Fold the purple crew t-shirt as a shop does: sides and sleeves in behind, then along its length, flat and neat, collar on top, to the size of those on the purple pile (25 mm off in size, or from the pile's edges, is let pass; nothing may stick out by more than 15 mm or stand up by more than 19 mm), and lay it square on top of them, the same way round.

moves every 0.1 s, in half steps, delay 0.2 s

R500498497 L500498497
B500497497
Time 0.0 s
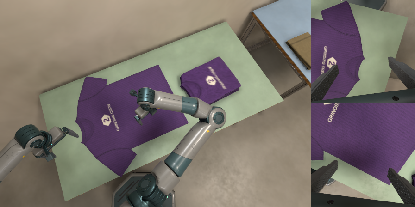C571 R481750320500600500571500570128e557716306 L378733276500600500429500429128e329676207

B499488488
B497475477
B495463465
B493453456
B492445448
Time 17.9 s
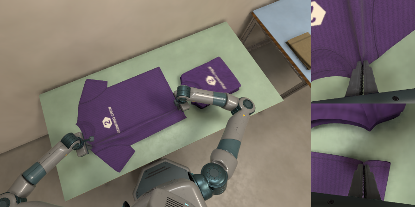C571 R527799345500600500540500408004e608747327 L383799282500600500540500408004e338712211

R491420523e485430523 L490422522
R488418529e483426523 L486420527
R486416536e481428521 L483418533
R484416540e474432522 L481416540
R481416545e473432521 L479416544
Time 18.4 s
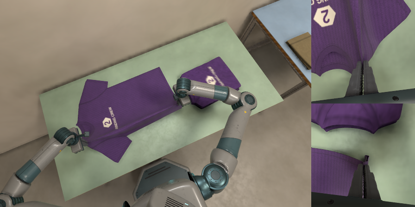C571 R525785350500600500540500409004e606735331 L381785286500600500540500409004e339705212

R479418549e464434523 L478418548
R477420554e463428518 L476420552e509476523
R477424556e460430518 L476424555e518470540
R476426558e459426517 L473428557e521468543
R475430560503500500500e459432514 L474430559
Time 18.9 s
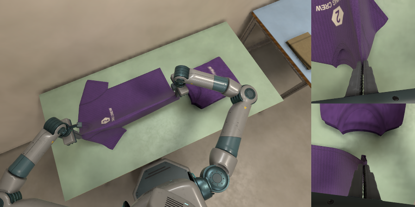C571 R521769359500600499540499409004e600721335 L377769295500600500540500408004e342698217

R477436559 L474438559
R476442558e454452513 L476442558
R476448555e452452512 L476448555501500502500
R478454551e455456509 L476454552
R479460547e455464509 L479460547
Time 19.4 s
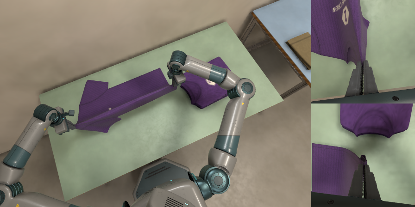C571 R516756370500600500540500409004e592709338 L372756306501600499540499408004e346692225

R483466541 L481466540
R487474534 L486472533
R491478526 L490480525
R495486515 L495486515
hold
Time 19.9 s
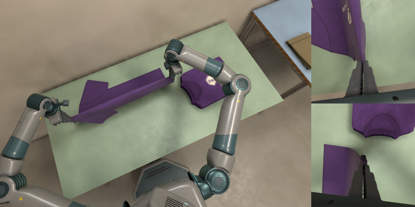C571 R512749379500600500540500409004e585702339 L367749315500600500540500409004e349689232

hold
hold
hold
hold
hold
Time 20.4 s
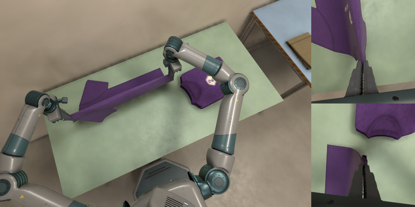C571 R511748382500600500540500409004e583701339 L366748317500600500540500409004e350689234

hold
hold
hold
hold
hold
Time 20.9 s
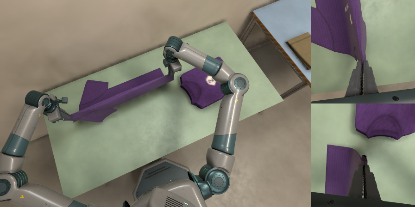C571 R511748382500600500540500409004e583701340 L366748318500600500540500409004e350689234

hold
hold
hold
hold
hold
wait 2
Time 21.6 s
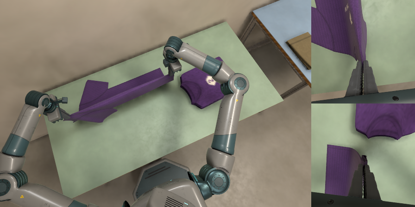C571 R511748382500600500540500409004e583701340 L366748317500600500540500408004e350689234

hold
R503504495 L502506493
R504512489 L504512489
R507520484 L507520484
R507524481 L507522481
R510524478 L509524479
R512526477 L509526477
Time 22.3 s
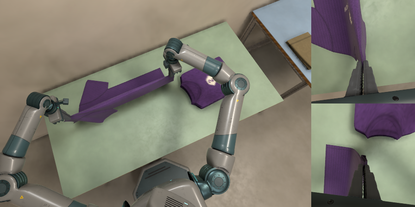C571 R512750380500600500540500409004e584702339 L367750316500600500540500409004e350690233

R513528476501500502500 L510528475501500502500
R512530474 L511530472
R512530471 L512530471503500500500
R514532470501500502500 L514532470
R514532467 L514534467503500500500
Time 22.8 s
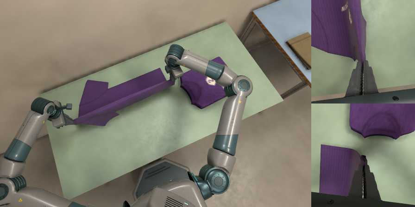C571 R514755376500600501540501409004e588705338 L369755312499600501540501409004e347692230

R515534466503500500500 L514536464
R516536463 L516536463
R517536462 L517536462501500502500e489512478
R519538460501500502500 L519536460
R519538458501500502500 L519538458503500500500
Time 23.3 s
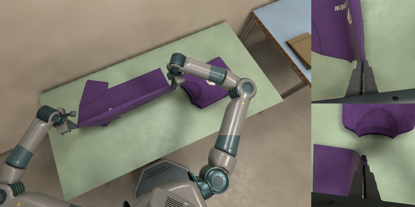C571 R516762370500600502540502409004e594709337 L371762306499600502540502409004e345696224

R521540456 L519538455503500500500
R519538455501500502500 L519538455
R519538455503500500500 L519540455
R519540455504500502500 L521540453503500500500
R521540453 L521540453
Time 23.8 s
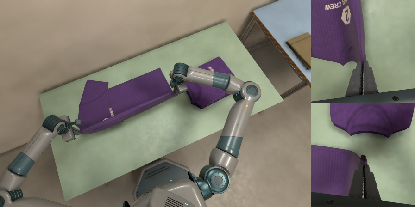C571 R520770362499600504540504409004e601713334 L375770298498600504540504409004e342699218

R522540455 L521540453
R521540453501500502500 L521540453501500502500
R522542452501500502500e530512483 L521542453501500502500
R521540453e530514483 L521542453e491516474
R521540453504500502500e528514484 L519540452504500502500e494518474
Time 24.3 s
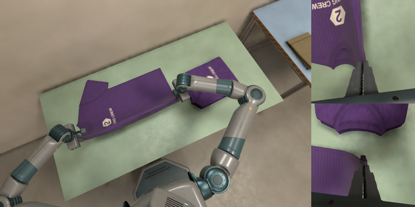C571 R524778354498600505540506409004e607717331 L379778290498600505541506409004e340703212

R519538455 L519538455e492516472
R519540455504500502500 L519538455504500502500e492518472
R521538456504500502500 L518538456504500502500
R519538458504500502500 L519538458504500502500
R519536458504500502500 L519538458504500502500
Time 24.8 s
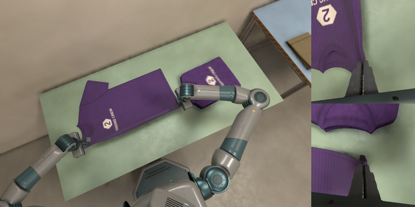C571 R527786346497600508540508409004e613720327 L382786282496600507541508409004e338706207

R519536458504500502500 L519536458504500502500
R517534459505500503500 L519534460504502502500
R517534459 L517532462504500502500
R517532462504500502500 L517532462504500502500
R516530463504500502500 L516530463504500502500
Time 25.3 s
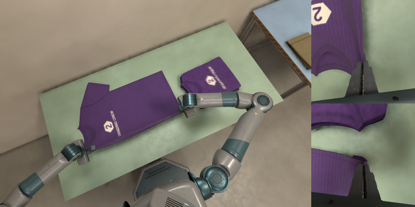C571 R531793338496599511540511409004e618723324 L386793274495599510540511409004e337711202

R515528466504500502500 L516530463504500502500
R514526467504500502500 L514528467504500502500
R512526468504500502500 L514526467504500502500
R514524470 L514524470504500502500
R512522471 L514522473
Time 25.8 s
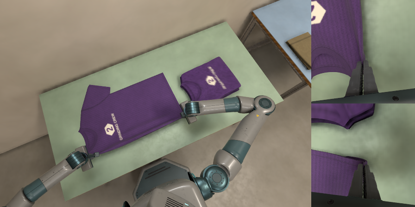C571 R533799332494599513540514410004e622726321 L388799268494599513540514410004e336715198

R511520472501500502500 L512520474503500500500e498506488
R510518475504500502500 L510518478503500500500
R509518477 L509516479
R507512484 L505512485
hold
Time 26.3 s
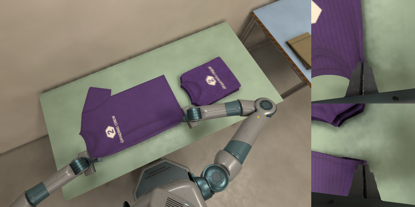C571 R536804326494599515540516410004e624728318 L391804263493599515540516410004e336717195

hold
hold
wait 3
R500494503 L501492502
R498486507 L500486506
R495478515497500500500 L495476512
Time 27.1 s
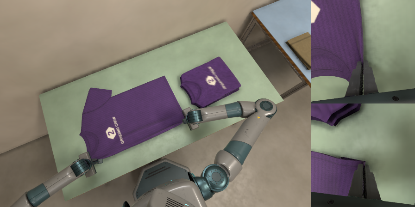C571 R536805325493598516540518410004e625729318 L391806261493599515540517410004e336718194

R491470521 L491468518
R488462526 L490460525
R486454530e486472514 L488454529497500500500
R485448534499500498500e482474518 L486448533
R483440538e480472520 L483442538
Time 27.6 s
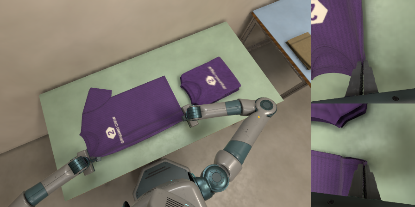C571 R535801328493599515540516410004e624728319 L390801264493599515540517410004e336716195

R481436542e474472522 L479436544497500500500
R479430547499500498500 L478430548
R478424551496500498500 L478426551496500498500
R477420554 L477420554
R476414558496500498500 L476416558496500498500e509458535
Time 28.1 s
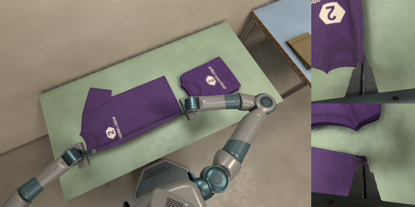C571 R531789336494599514540515410004e620722322 L387789272494599513540515410004e337710198

R474412559 L475412560e511452538
R471408562497500497500 L474408562496500498500
R471406564497500497500 L472404563
R471404564496500498500 L471402564496500498500
R472402566496500498500 L471402567496500498500
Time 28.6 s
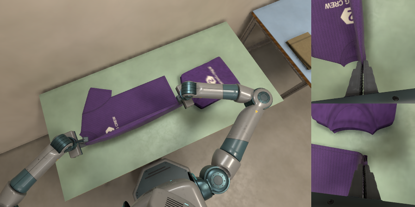C571 R526773348496599510540511409004e614715327 L382773284495599510540511409004e338702205

R472402566496500498500e444452527 L471402567
R471402567497500497500 L471402567497500500500
R471400567497500497500 L472402566497500500500e529450559
R471402564497500497500 L471402564496500498500e532450562
R472404563e429444521 L472404563494500500500
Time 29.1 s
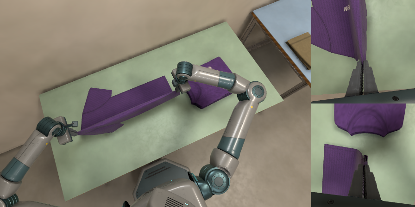C571 R520755361497600507540508409004e603707332 L376755297497600508540508409004e342694214

R472406560496500498500e432430513 L474404562
R474410559e431414506 L475408560497500500500
R476412558e432416503 L476412558497500500500
R476416555499500498500e432416497 L476416555497500500500
R477420554499500498500e428428498 L478422551497500500500
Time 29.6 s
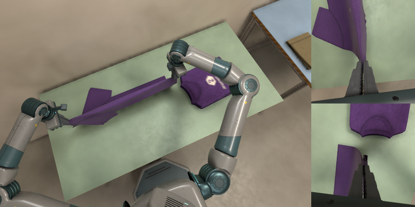C571 R515739372498600504540504409004e591695336 L371739308498600504540505409004e348685225

R479426549499500498500e426440500 L479428547497500500500
R481432545499500498500e428446498 L479432544497500500500
R483438538e431448496 L481438540
R486442536499500498500e431454496 L486444536
R486450530e435458495 L488450532498500501500
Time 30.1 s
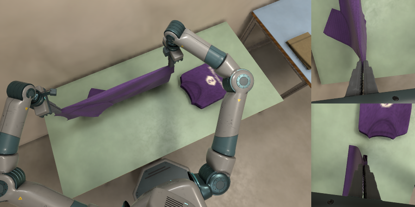C571 R511724383499600501540502409004e578681335 L366724319499600502540502409004e355678235

R488456526e438462492 L488456526e540476544
R491464521e447470493 L491464521e537474537
R493470516 L492472515e533476530
R498480510 L497480508500500500500e524484525
Le514492517
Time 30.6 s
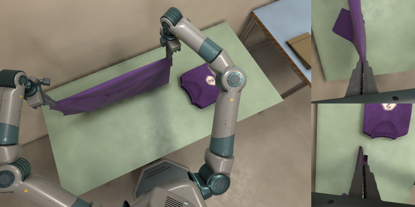C571 R507714390500600500540500409004e568673333 L363714326500600500540501408004e363673243

hold
R502496499499500498500
R500498497
hold
hold
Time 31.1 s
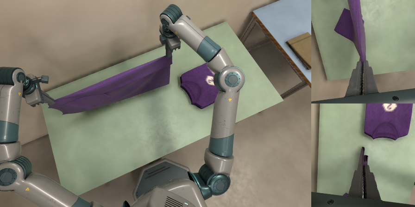C571 R507713391500600500541500409004e565671333 L363713327500600500540501408004e365671245

hold
hold
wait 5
R503502495 L503502495
R505506490 L505506490
R508512485 L505514485
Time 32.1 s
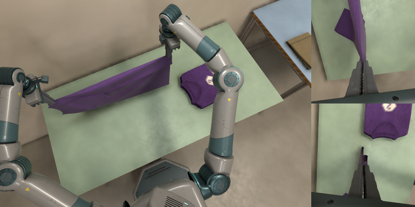C571 R507713391500600500540500409004e564671333 L362713327500600500540501409004e365671245

R510518481 L507518481
R512524477 L509524477
R512530471 L512530471
R514536467 L514536467
R517540464 L514540464
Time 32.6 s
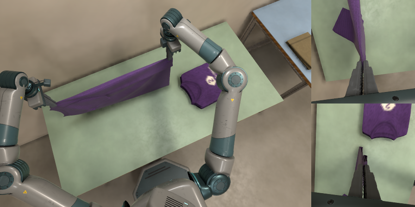C571 R508716388501600500541500409004e568672333 L364716324499600501540501409004e362672242

R517544462 L517544462
R519546460 L517548459
R519550458 L519550458
R519552455 L521552456
R519554455 L519552455e476520468
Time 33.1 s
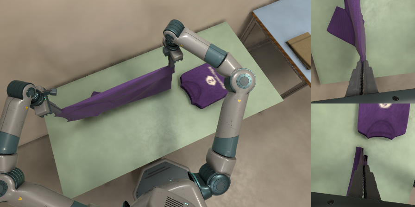C571 R511725382501600501540500409004e578676333 L366725318499600501540501409004e357676235

R521554453 L519552455
R521552456 L519552455
R521550456 L521550456
R517548459e535520494 L519550458
R517546462e532518494 L516546460
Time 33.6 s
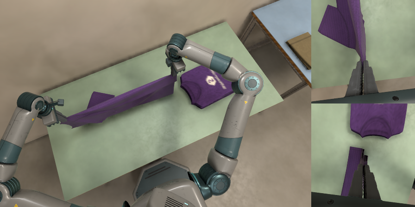C571 R515735373500600500541500409004e587681332 L370735310499600501540501409004e351680228

R516542463e527516495 L516542463
R515538466 L514538467
R514534470 L514534470
R512528474 L512530474
R509522479 L509522479
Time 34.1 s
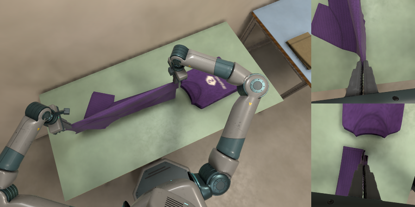C571 R517743367500600500541500409004e594684331 L373743303499600501540501409004e347684222

R507516484 L507516484
R507510489
L502504493
hold
hold
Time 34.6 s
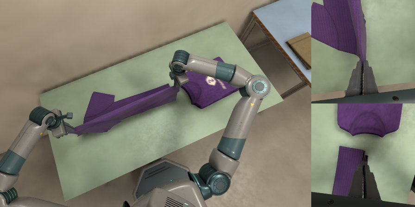C571 R519748363500600500540500409004e597687330 L375748300500600501540501409004e346686219

hold
hold
hold
R500498500 L500498500 B499500500
R498498504 L498498504 B497500500
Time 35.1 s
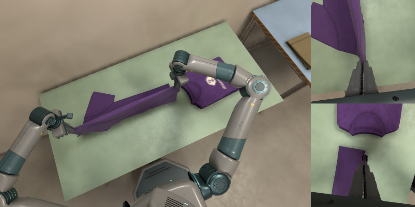C571 R519748363500600500540500409004e597687330 L374748299500600500540501409004e346686219

R497498508 L497498508 B495500500
R495496512 L495496512 B493500500
R491496518 L491496518500500500500 B491500500
R490498525 L491498523 B489500500
R488498529 L489498528 B487500500
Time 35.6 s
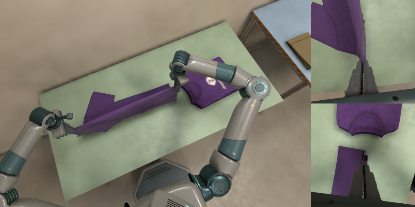C571 R519748363500600500541500409004e597687329 L375748299500600500540500409004e347686218

R488498532 L488498532 B485500500
R486498533 L485498534 B484500500
R486498536 L484498537e514496535 B484500500
R484498537 L483498538 B484500500
R483498541 L483498538 B484500500
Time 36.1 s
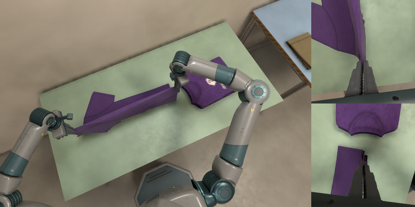C571 R520748362500600500540500409004e596687324 L375748298500600500540500409004e351687217

R484498540 L483498538 B484500500
R484498537e462498511 L484498537 B484500500
R486498536 L486498536 B484500500
R486498533 L486496533 B486500500
R486498530 L486496530 B488500500
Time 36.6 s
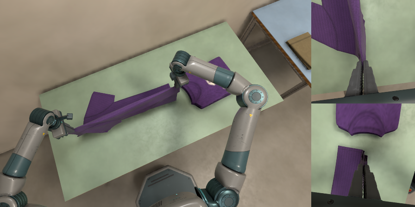C571 R520749362500600500541499409004e593687319 L375749298500600500541500409004e357686215

R488500529 L488498529 B489500500
R490500525 L490500525 B490500500
R493496519 L491498518 B493500500
R496496511 L495496512 B495500500
hold
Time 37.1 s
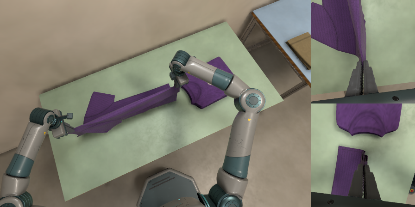C571 R519749363500600500541500409004e590687315 L375749299500600500540500409004e361687214

R500500503
R500498500
hold
hold
hold
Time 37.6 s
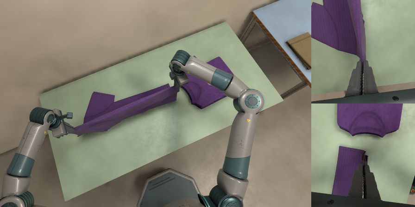C571 R519749364500600500540500409004e589687314 L374749300500600500540500409004e363687215

hold
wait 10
R505502488 L505502488
R510506478 L510508478
R515512469 L514512470
R517514464 L516514463
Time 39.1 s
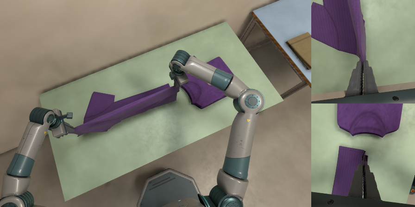C571 R519748364500600500540500409004e589687314 L374748300500600500540500409004e363687215

R519518460 L517516459
R519520458 L518520456
R519524455 L519524455
R521526453500500500500 L521528453500500500500
R522532452 L522532452
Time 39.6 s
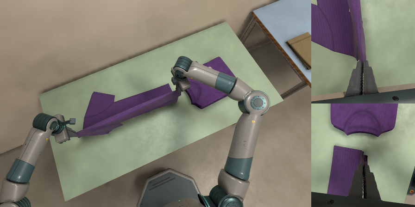C571 R522752357500600500540500409004e595689313 L377752293500600501540501409004e360688209

R521536451501500502500 L522536452503500500500
R521540451 L521540451
R522544449501500502500 L521544451
R524546448501500502500e538518489 L522548449e484518466
R524550448 L523550446501500502500
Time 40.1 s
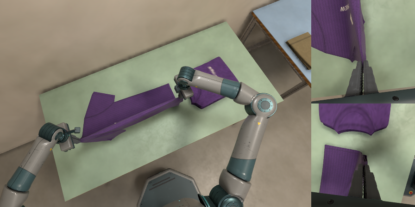C571 R526758348500600501541501409004e603692311 L381758285499600502541502409004e356691202

R524552448503500500500 L523554446
R523554446 L523554446503500500500
R523558446503500500500 L523556446503500500500
R523558446 L523558446503500500500
R524558445503500503500 L524558445
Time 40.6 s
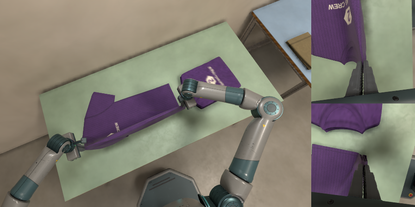C571 R530768339499600503540503409004e611696308 L385768275498600503540503409004e352695195

R526556444503500503500 L524556445503500500500
R526554444 L526556444503500500500
R526552444504500502500e531522487 L526554444504500502500e490524469
R524552445504500502500 L524552445504500502500e490522469
R524550445504500502500 L524550445504500502500e491522471
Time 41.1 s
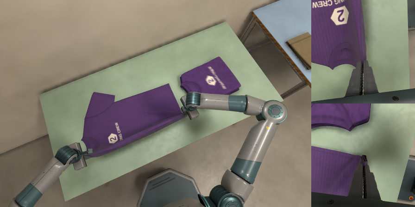C571 R534779330498600505540505409004e618702306 L389779266498600505540505409004e350701188

R523548446504500502500 L523548446504500502500e492524472
R524548448504500502500 L524546448504500502500
R522546449504500502500 L522546449504500502500
R522544452504500502500 L522544452504500502500
R521542453504500502500 L521542453504500502500
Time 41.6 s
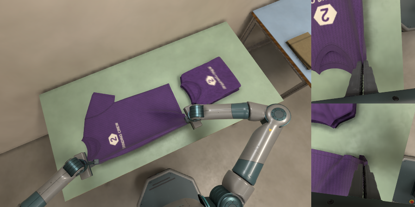C571 R539790319497600508540508409004e624706303 L394790255496600508540509409004e348706182

R519540455 L518540456504500502500
R519538458503500503500 L516538457
R519534460503500503500 L516536460504500502500
R516532463504500502500e512516492 L516532463
R515530466 L515530466
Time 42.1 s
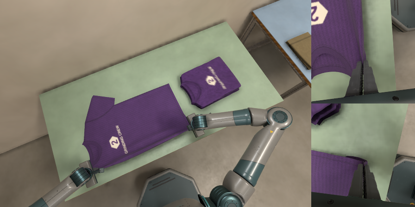C571 R543798310496599510540511409004e628712300 L398798246495599510540512409004e347711177

R512526468503500500500 L515526469503500500500
R512522471 L512524471
R509514479501500502500 L509516479
L505508488
hold
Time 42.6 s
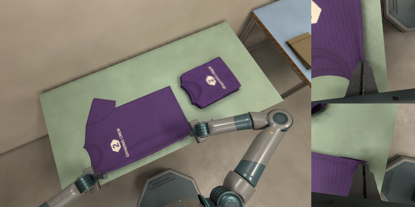C571 R546804304495599512540513409004e631715299 L401804240495599512540513410004e346715174

hold
hold
hold
R502500496500500500515 L502498496501500502514
R505498493500500500520 L502496493501500502520
R505496490499500498500 L504494489500500500500
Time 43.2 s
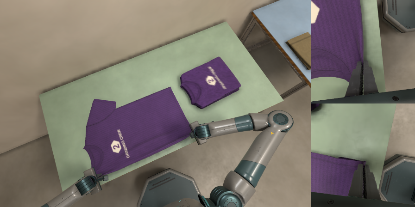C571 R546805302495599513540514409004e632716298 L401806239495599513540514410004e346716174

R505492488497500497510 L505490488496500498510
R504484486496500498500 L507486486
R504478486493500498506 L505480488495500497506
R504470489492500497500 L507470489490500495500e502476506
R505462490488500495500 L503462492486500493500
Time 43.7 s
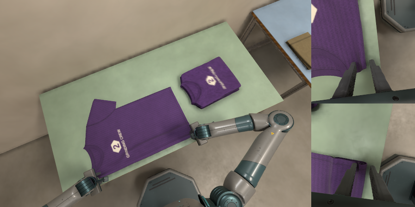C571 R547804301496599511540512409040e632715298 L402804237495599511540513409040e346715173

R502454499484500493500 L500454497484500493500
R498450504484500493500 L498450504484500493500
R498460507488500495500 L497460505
R498474504
hold
